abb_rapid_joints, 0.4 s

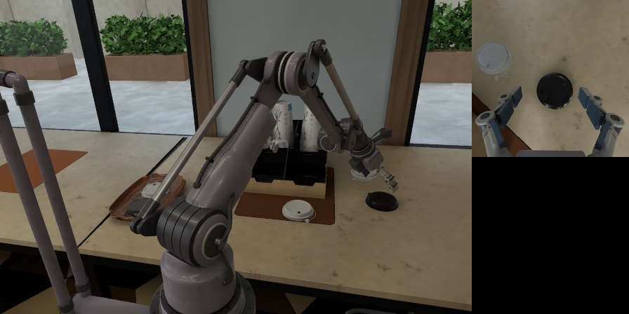R joints 25 56 133 -17 60 -149, 595 -345 72, 34 -44 -83, -79 -62 0, 98. Camera -378 -170 593, 88 24 -42, 24 -97 -5
MoveAbsJ [25.2,55.6,133.0,-16.6,60.3,-148.9], vmax, fine, tool0;
g_MoveTo 97.7;

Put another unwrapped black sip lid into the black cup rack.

MoveAbsJ [25.7,54.3,134.1,-17.2,60.6,-147.7], vmax, fine, tool0;
